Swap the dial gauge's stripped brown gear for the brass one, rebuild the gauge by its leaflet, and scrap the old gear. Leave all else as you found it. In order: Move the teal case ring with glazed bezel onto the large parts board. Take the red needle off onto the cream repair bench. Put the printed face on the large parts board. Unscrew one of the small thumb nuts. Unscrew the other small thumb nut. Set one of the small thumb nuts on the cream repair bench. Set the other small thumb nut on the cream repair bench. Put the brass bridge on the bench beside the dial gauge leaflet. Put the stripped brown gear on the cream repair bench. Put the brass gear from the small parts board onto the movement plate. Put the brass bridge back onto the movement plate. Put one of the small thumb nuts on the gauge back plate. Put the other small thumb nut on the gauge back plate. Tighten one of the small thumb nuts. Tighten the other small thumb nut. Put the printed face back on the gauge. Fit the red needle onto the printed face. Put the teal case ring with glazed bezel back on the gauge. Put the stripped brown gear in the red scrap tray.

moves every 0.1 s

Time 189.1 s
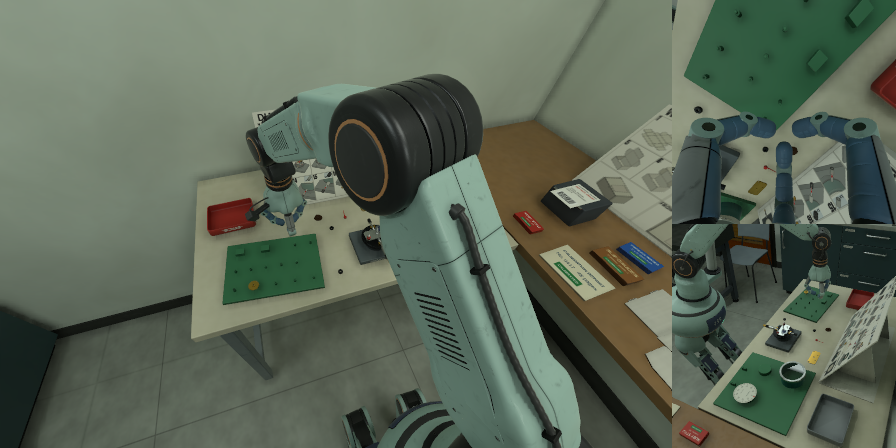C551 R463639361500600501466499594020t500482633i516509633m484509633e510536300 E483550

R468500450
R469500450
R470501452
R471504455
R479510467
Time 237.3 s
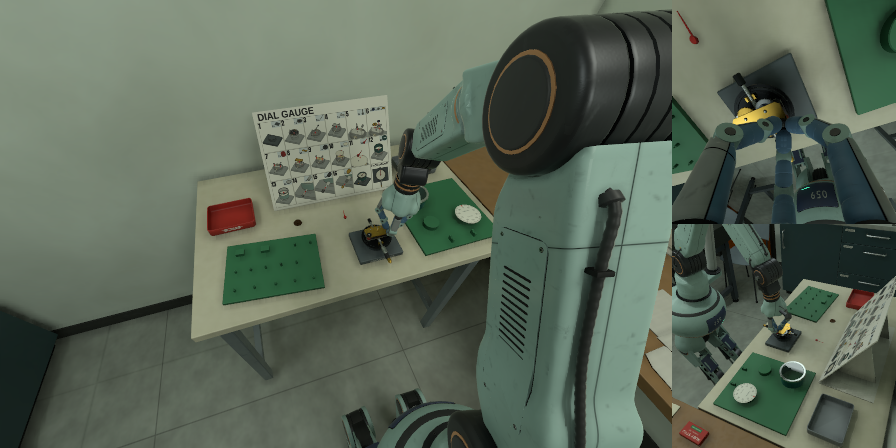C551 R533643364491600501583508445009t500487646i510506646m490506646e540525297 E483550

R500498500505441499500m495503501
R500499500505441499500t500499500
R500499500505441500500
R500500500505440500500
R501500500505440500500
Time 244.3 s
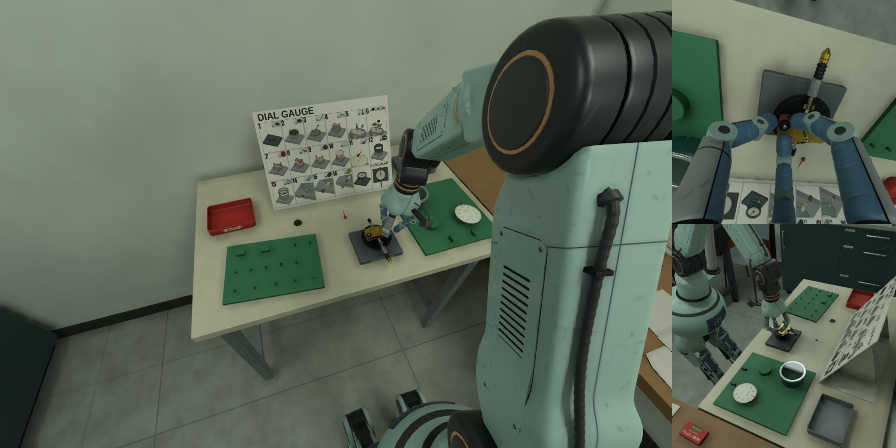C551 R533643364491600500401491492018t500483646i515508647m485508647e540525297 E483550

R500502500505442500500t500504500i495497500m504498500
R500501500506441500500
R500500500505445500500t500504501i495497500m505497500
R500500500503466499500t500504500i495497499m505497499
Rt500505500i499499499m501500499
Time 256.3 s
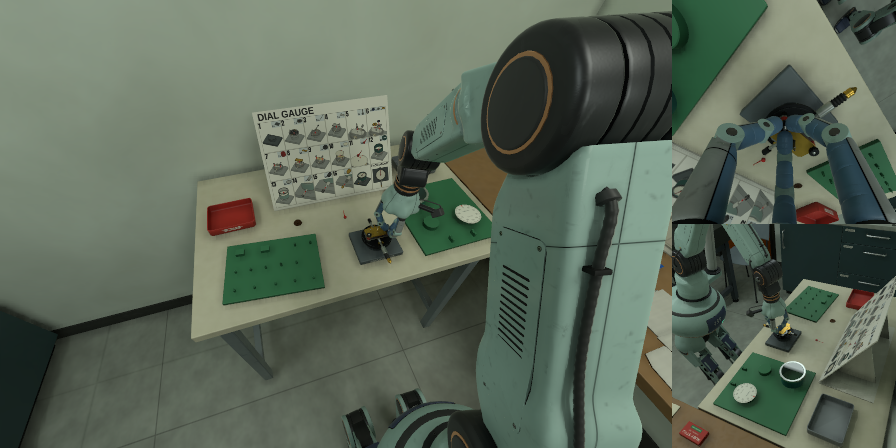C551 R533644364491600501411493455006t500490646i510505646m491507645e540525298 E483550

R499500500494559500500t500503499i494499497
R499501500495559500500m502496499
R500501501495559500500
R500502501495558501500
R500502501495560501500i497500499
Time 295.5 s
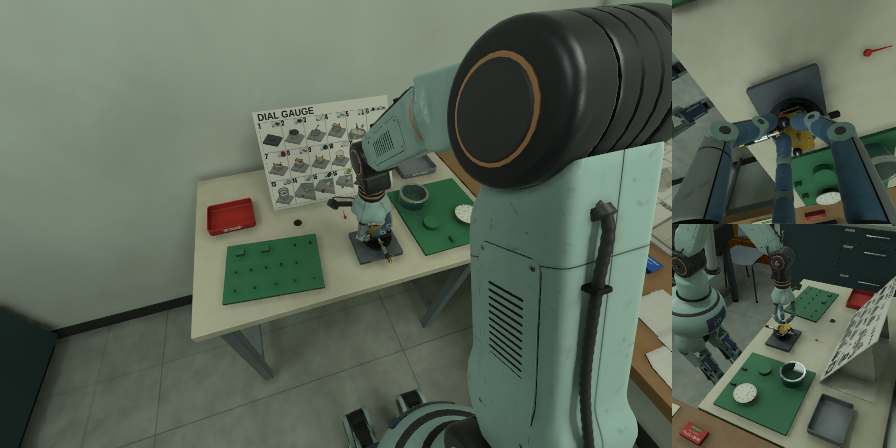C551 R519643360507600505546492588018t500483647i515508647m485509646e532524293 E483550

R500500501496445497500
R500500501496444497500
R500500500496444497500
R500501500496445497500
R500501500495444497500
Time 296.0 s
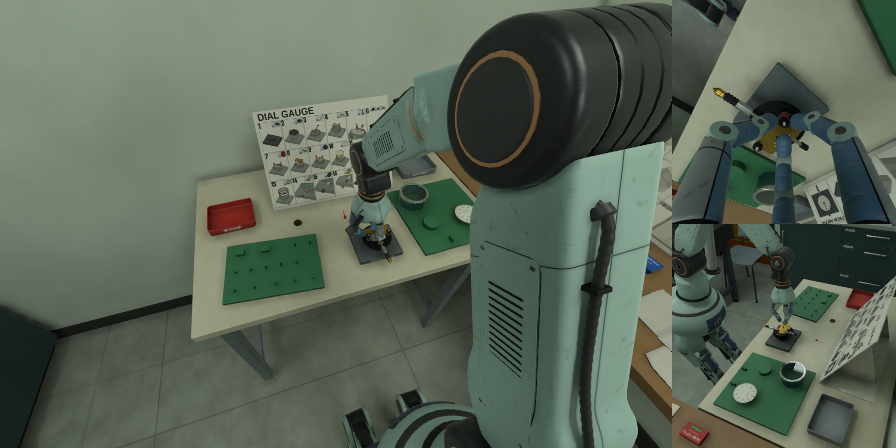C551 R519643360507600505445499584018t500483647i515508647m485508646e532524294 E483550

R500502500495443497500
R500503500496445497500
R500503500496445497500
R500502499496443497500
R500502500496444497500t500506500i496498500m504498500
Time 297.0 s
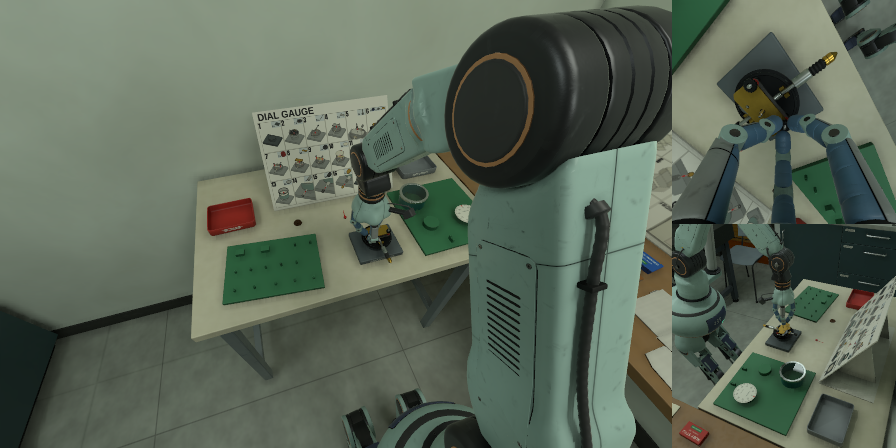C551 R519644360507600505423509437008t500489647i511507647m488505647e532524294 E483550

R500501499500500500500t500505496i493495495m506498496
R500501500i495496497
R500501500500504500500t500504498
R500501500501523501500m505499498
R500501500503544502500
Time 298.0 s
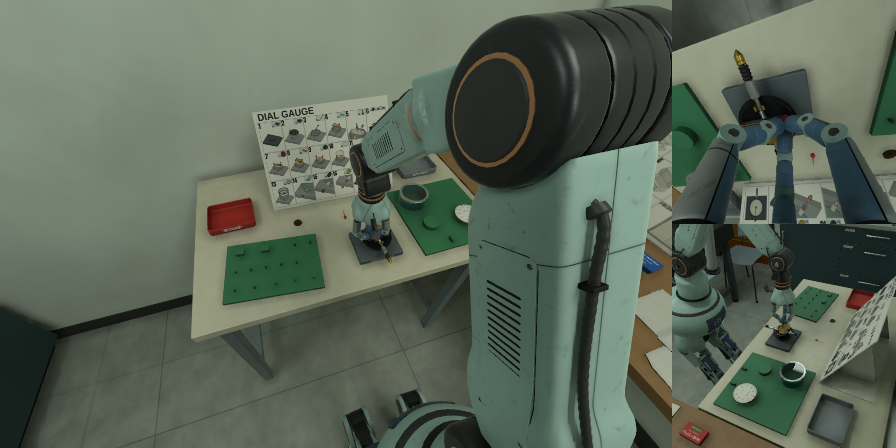C551 R519644360507600505417503555002t500492645i510504645m492505645e532524294 E483550

R500502501504556503500
R500501501504557503500
R500501501504557503500
R500502501504557503500
R501502500504555503500
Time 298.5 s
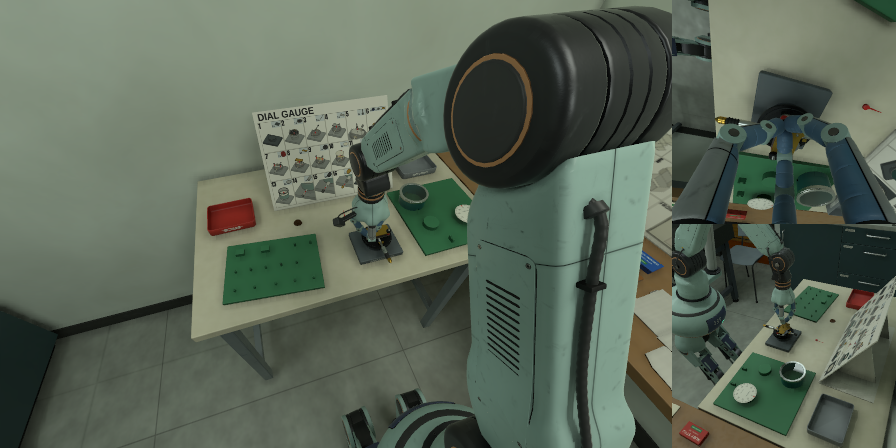C551 R518644360507600505506495600002t500492645i509503645m493505644e532524294 E483550

R501501500504556503500
R500502501504557503500
R501502501504557503500
R501502500504556503500
R501502500504556503500
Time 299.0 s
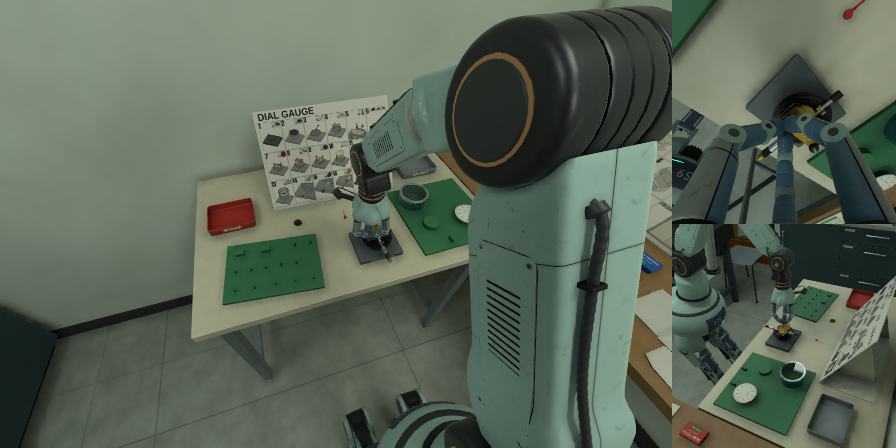C551 R518644360507600505589492544001t500493644i509503645m493506644e532524294 E483550

R500502501504556503500
R500502501504557502500
R501502500504557502500
R501502500504557503500
R501502500504552503500m501497499
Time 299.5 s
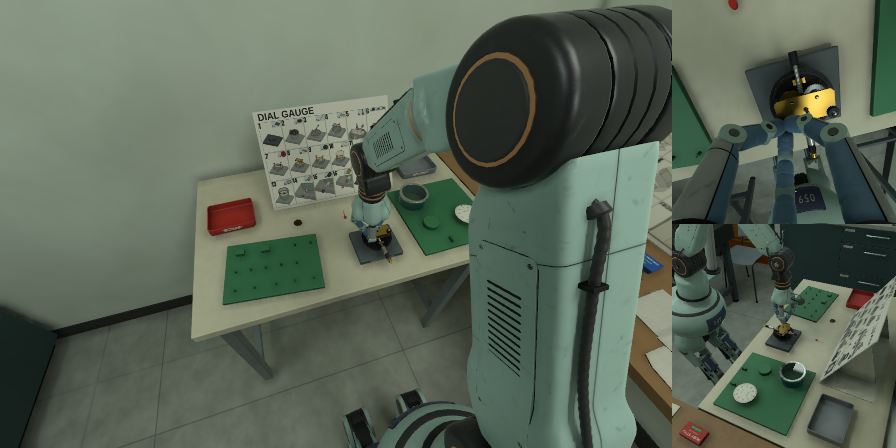C551 R518643360506600505583497444001t500493644i509503645m493506644e532524294 E483550

R501502501502534501500t500498501i498502499m499499500
Rt500493502i503504501m494501502
Rt500489502i507505501m492503502
Rt500489503i507504502m493503502
R500501500t500492502
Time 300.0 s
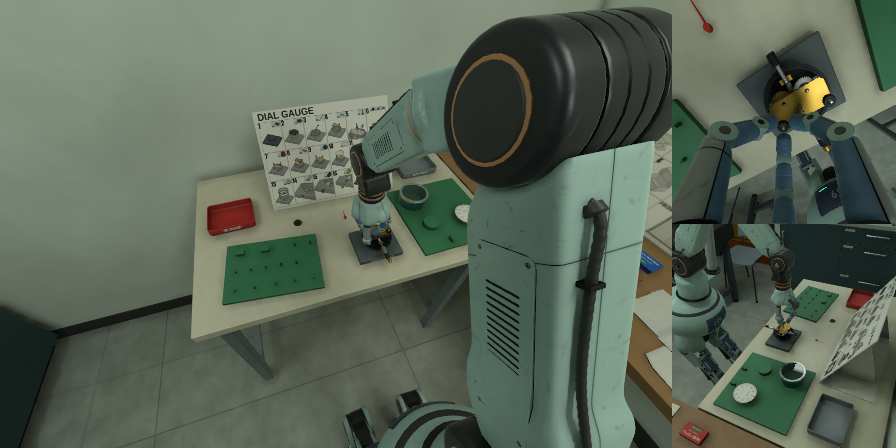C551 R519644360507600505571498429017t500483646i514508646m486508646e532524294 E483550

Rt500497501
hold
hold
R500493500
R501486501
R506482502500495500500t500501500
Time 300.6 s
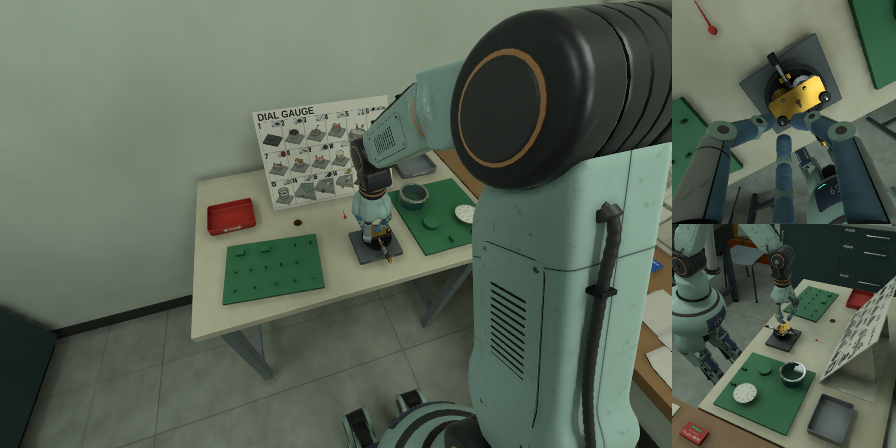C551 R519640360507600505571498430020t500481647i515508647m485509647e532523293 E483550

R514482505499487500500t500495500i505503500m495503500
R527487510498475500500t500483500i515509500m484509500
R539492514497464499500t500473500i525515500m475514500
R547496517497456499500t500467499i530518500m470517500
R551499519496451499500
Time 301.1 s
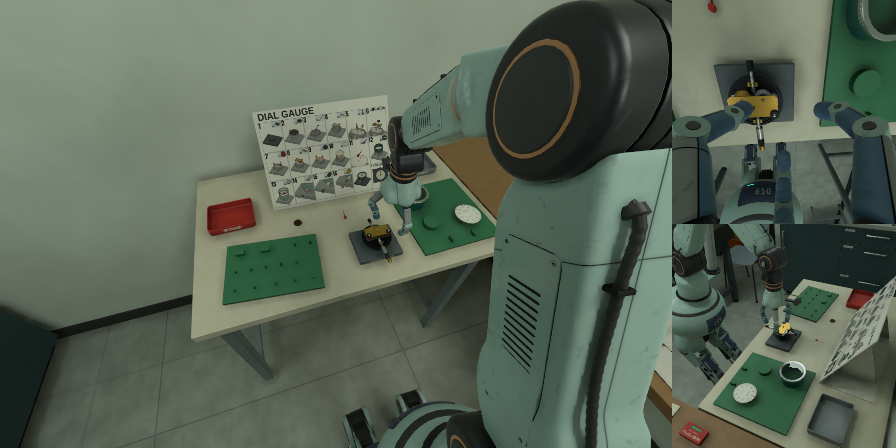C551 R538635367505600504599496483084t500449647i543525647m457524647e538522293 E483550

R554500519496449499500t500488499i512507499
R554500520497449499500
R553500519498450499500
R554500519498449499500
R553500519498450500500
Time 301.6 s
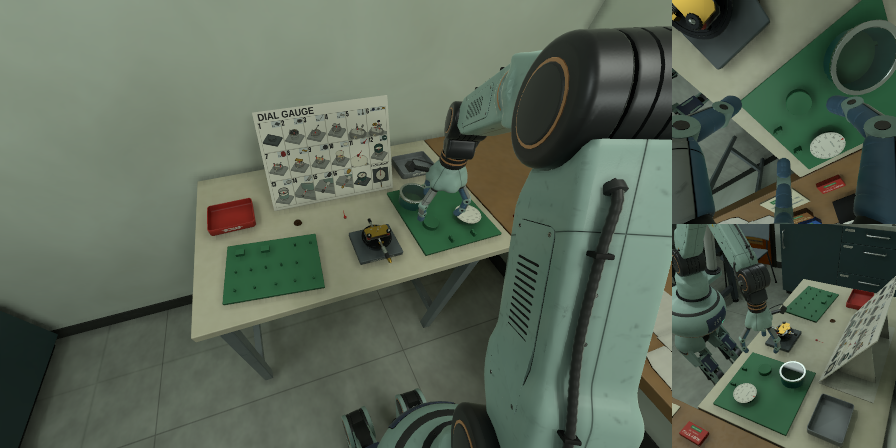C551 R567635378502600502570497571100t500442646i550529646m450528647e549528301 E483550

R553501520498450500500
R552501520498450500500
R551502519499450500500
R546507517499455500500
R540512515500462500500
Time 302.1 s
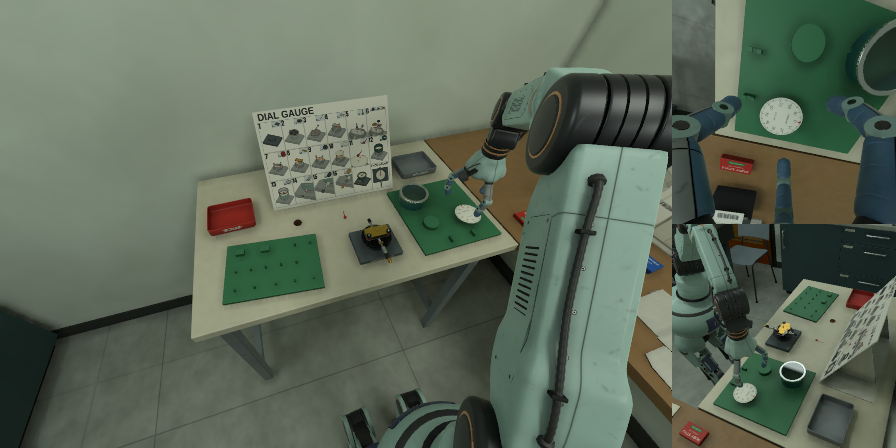C551 R594637387500600500489500599100t500442646i550529646m450528647e563539312 E483550

R526520510500475500500
R513525504500487499500
R504523501
R500518500
R499510500
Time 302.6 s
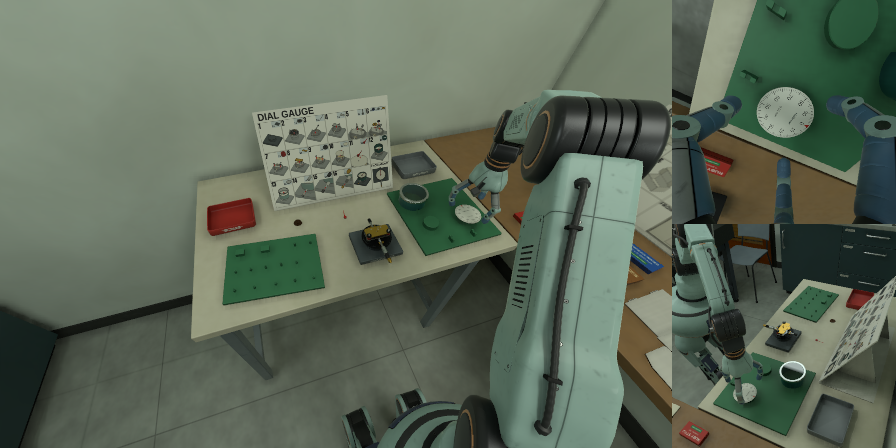C551 R599648389500600500472500596100t500442646i550529646m450529647e568547317 E483550

hold
hold
hold
R499506500t500504500i496498500m503499500
R499512501t500508500i492495500m508496500
R500515501t500503500i497498500m503499500
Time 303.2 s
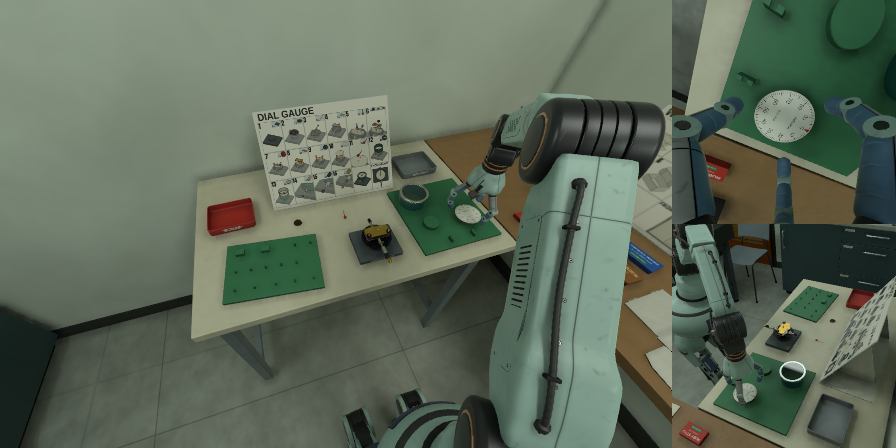C551 R599650389501600500472500596092t500446646i547527646m453527647e568548318 E483550

R500515500t500508500i490494500m510494500
R500512500t500498500i502501500m498501500
R500507500
Rt500496500
hold
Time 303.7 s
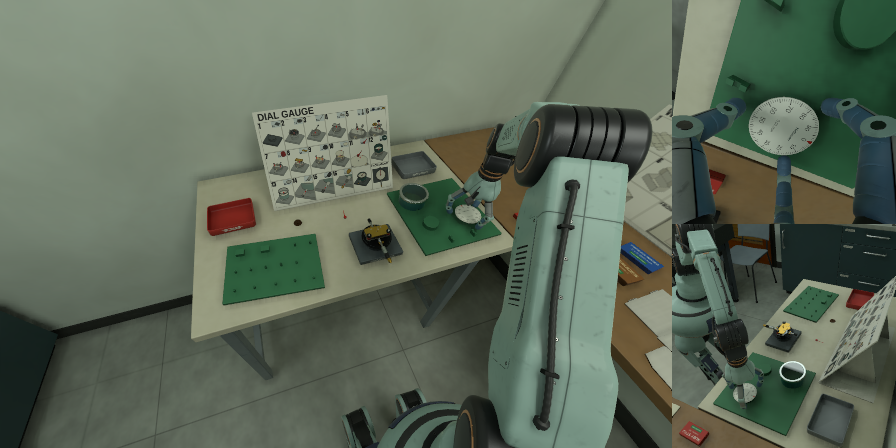C551 R599656389500600500472500596091t500446646i546527647m454527647e569551320 E483550

R500500500
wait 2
R501500500
R501501501t500505500i496497500m504497500
hold
R500500500t500505500i495498500m504498500
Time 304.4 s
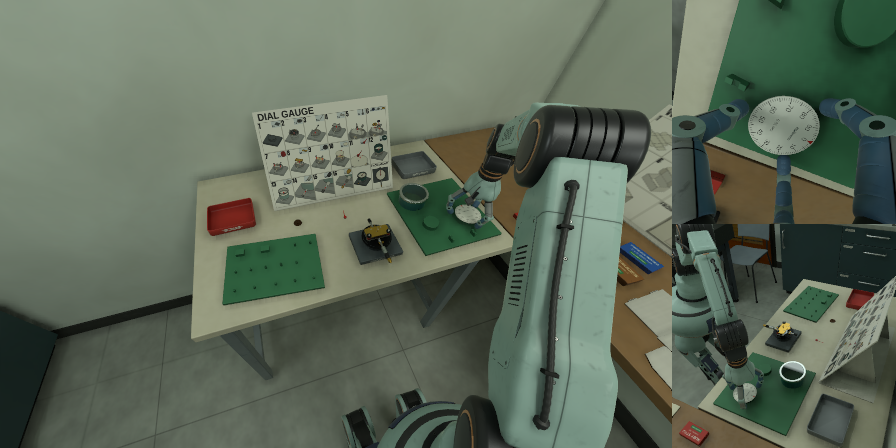C551 R599656390501600500472500596084t500450646i544525646m456525647e569551320 E483550

Rt500505500i495498500m504498500
Rt500505500i496498500m504498500
Rt500505500i496497500m504498500
Rt500505500i496497500m504498500
Rt500501500i498499500m502499500
Rt500501500i497499500m503498500
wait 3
R500496500
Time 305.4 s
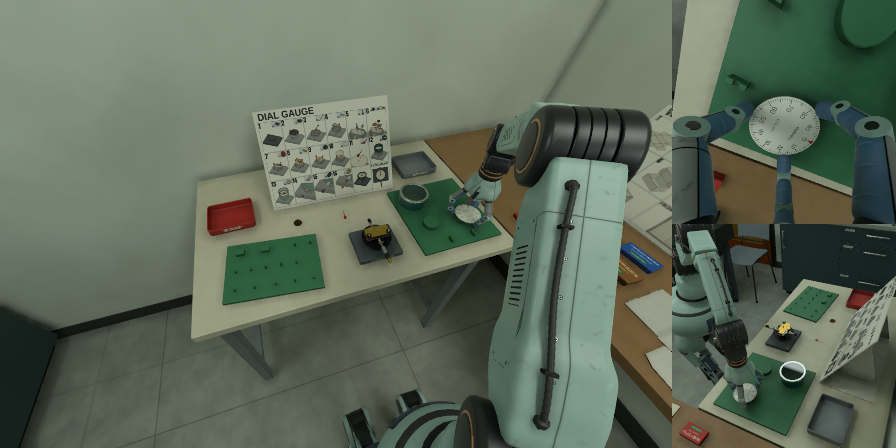C551 R599656390501600500472500596075t500455647i539523647m460523647e569551320 E483550

R500491500
R500488500
R500487499
R500491500
hold
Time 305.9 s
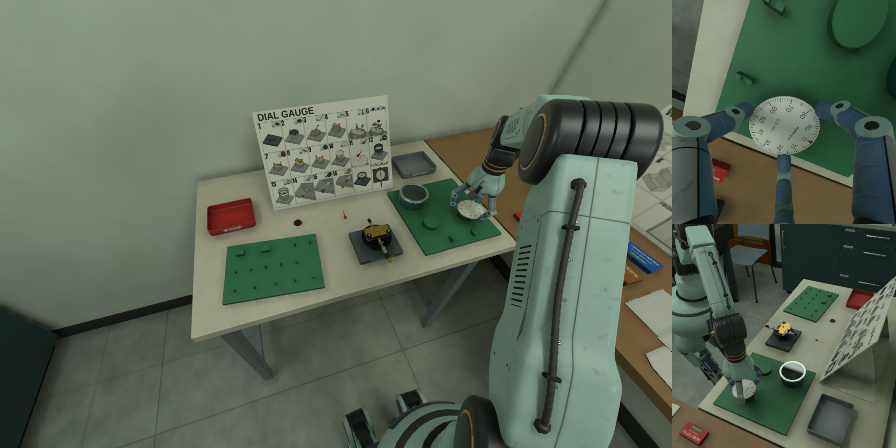C551 R599650390501600500472500596075t500455647i539523647m460523647e568549318 E483550

hold
hold
hold
R500495500
R501489500
R500478499
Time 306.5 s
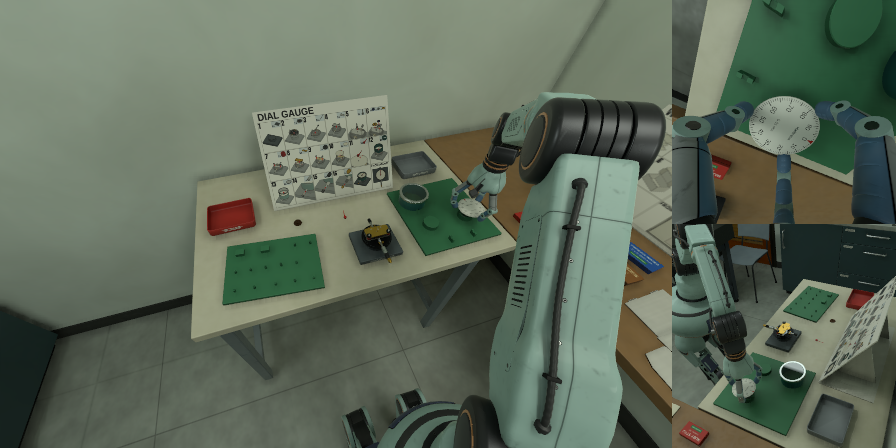C551 R599648390501600500472500596075t500455647i539523647m460523647e568548317 E483550

R499469499
R494465498
R488465497
R474474492
R462483487
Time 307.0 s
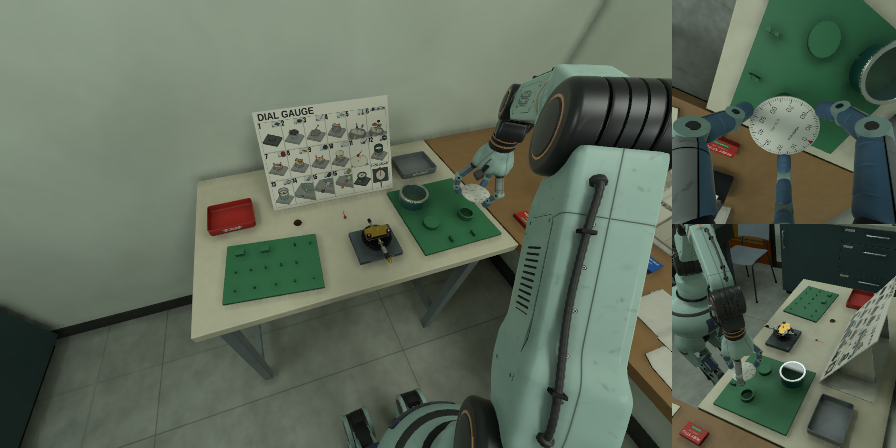C551 R593632388501600500472500596075t500455647i539523647m460523647e563539311 E483550

R452491484
R446497482
R445500482
R446500482
R445499482
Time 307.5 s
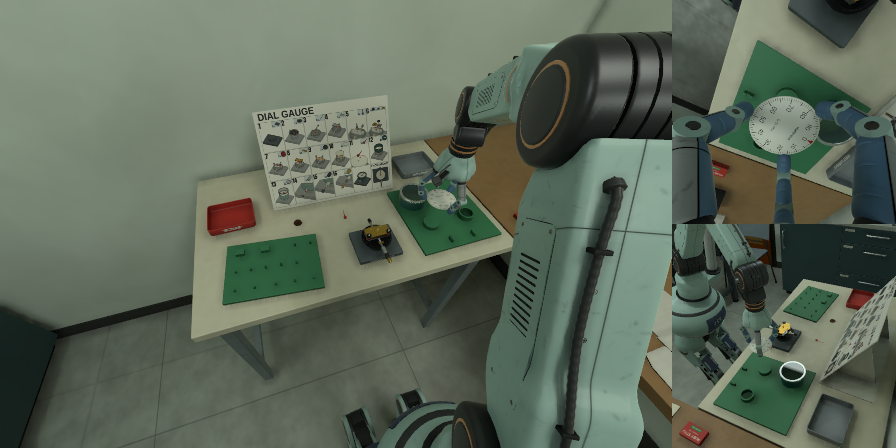C551 R565629378501600500472500596075t500455647i539523647m460523647e550528301 E483550

R444499481
R444500482
R445500482499501501500
R451501484
R459502486
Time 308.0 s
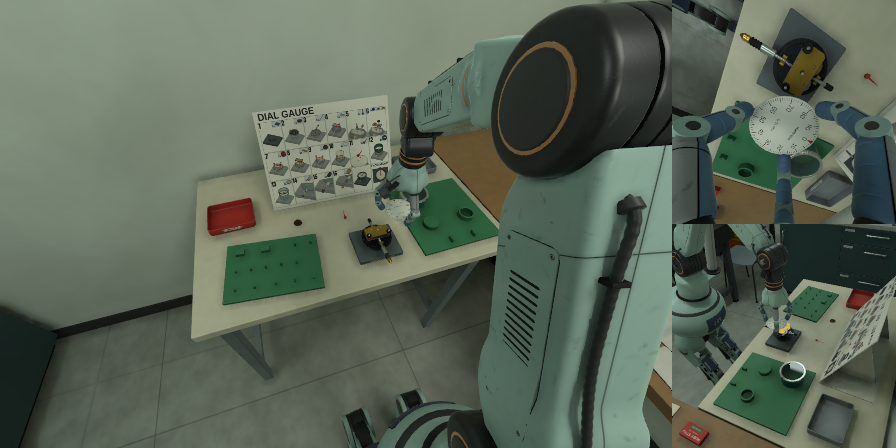C551 R536629369501600500473500596075t500455647i539523647m460523647e540523294 E483550

R468502490
R479503493
R489506497
R496507499
R499505500500500501500
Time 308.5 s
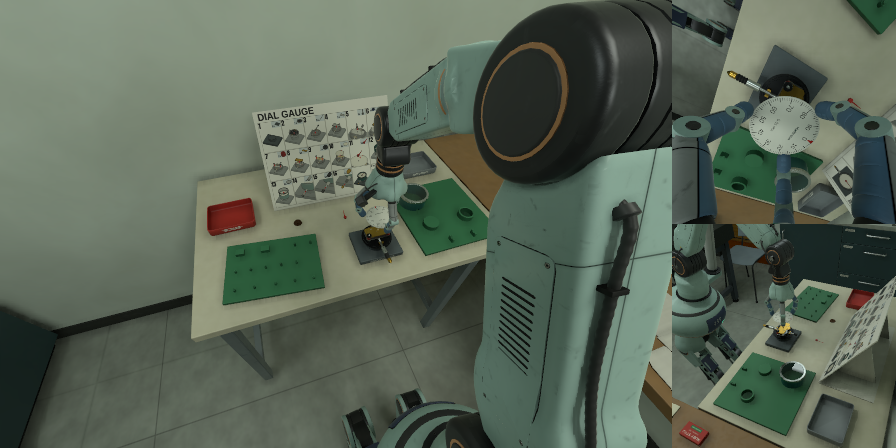C551 R525632365501600500473501596075t500455647i539523647m460523647e536523293 E483550

hold
hold
R500504499
R500509499
R500514500
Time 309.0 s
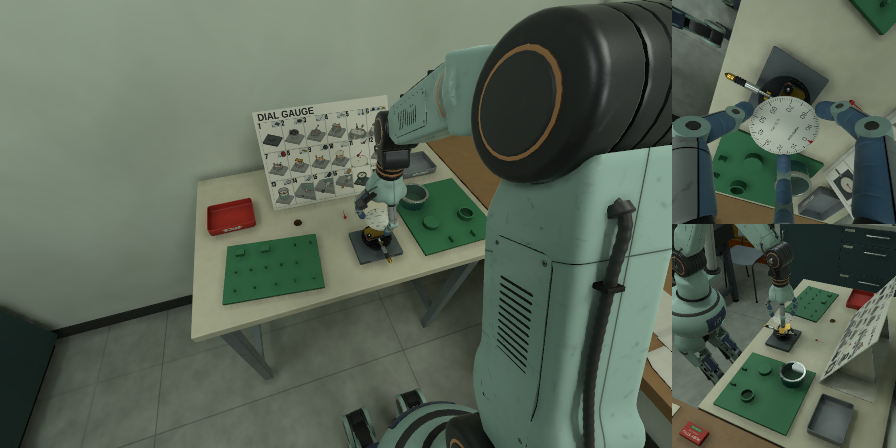C551 R525634365500600500473500596075t500455647i539523647m460523647e536523294 E483550

R500517500500499500500
R500516500
R500513500
R500510500
R500507499
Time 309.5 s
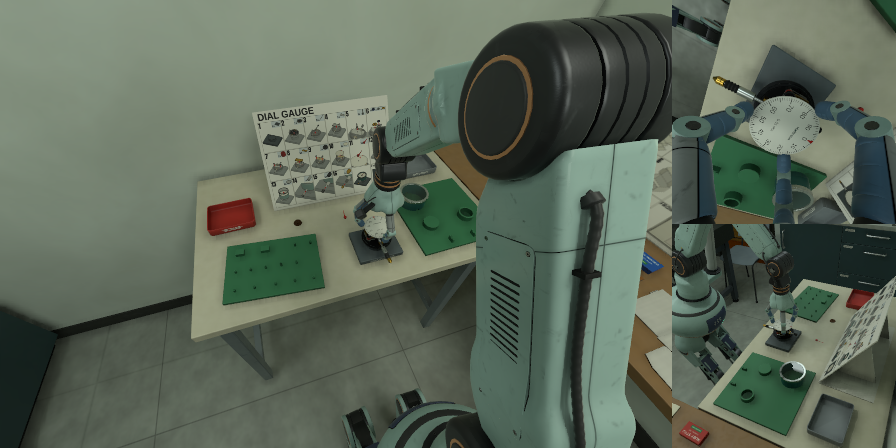C551 R525642365500600500472500596075t500455647i539523647m460523647e536526298 E483550

hold
R500501500
hold
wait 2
R500500499500501499500
hold
